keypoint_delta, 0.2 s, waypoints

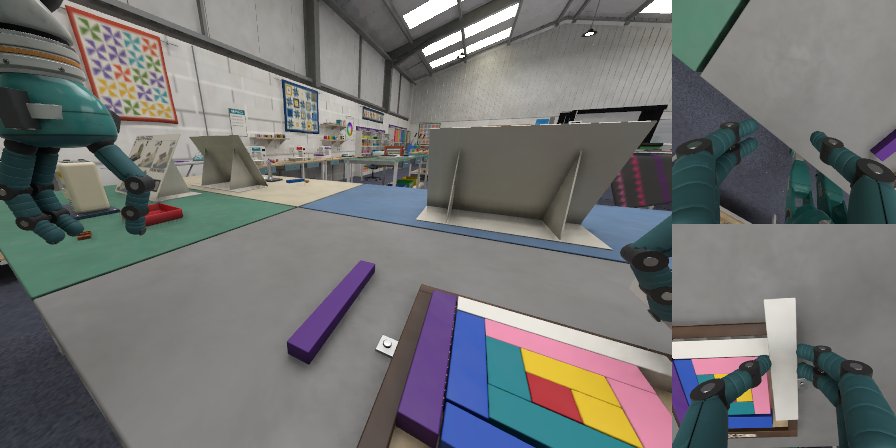R 314 134 152, 0 100 1, 86 0 -50, 25, tips 0 -22 145, 12 20 147, -12 20 147. L -280 87 248, 0 100 0, 99 -1 15, 57, tips 0 38 145, 12 -36 147, -12 -37 147. Base. Camera 219, 0 33 94, 100 0 0

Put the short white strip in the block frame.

R485500468511500493485500507t500510497i500491497m500491497 L500501501495500498504499499t500500500i500500500m500500500 B500500500
